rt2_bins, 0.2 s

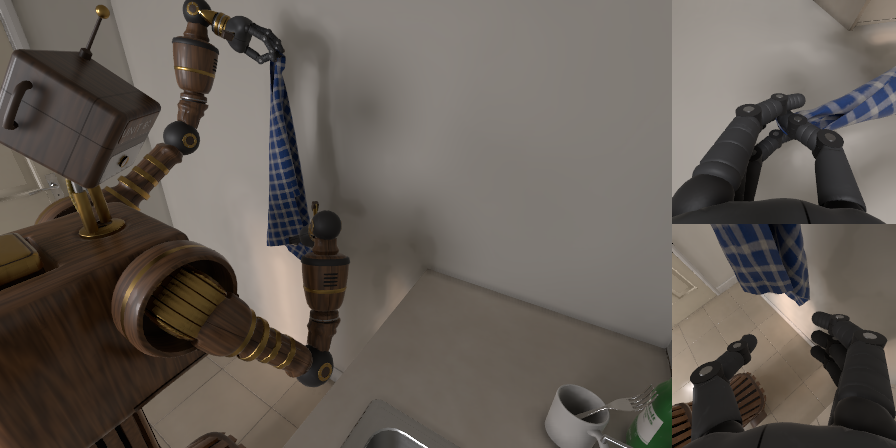R 519 -137 1062, 44 66 -62, 79 -60 -8, 64, tips 0 -42 145, 23 39 146, 0 40 147, -23 40 147. L 610 22 1592, 49 -75 -43, -7 46 -88, 0, tips 0 1 142, 23 13 140, 0 -12 149, -23 11 141. Camera -137 -731 1569, 72 53 -45, 59 -81 -2

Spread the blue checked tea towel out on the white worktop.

0 128 128 128 128 128 128 125 128 128 128 128 128 128 128 128 128 128 128 128 128 128 128 126 136 132 255 128 128 128 128 128 128 128 128 128 128 128 128
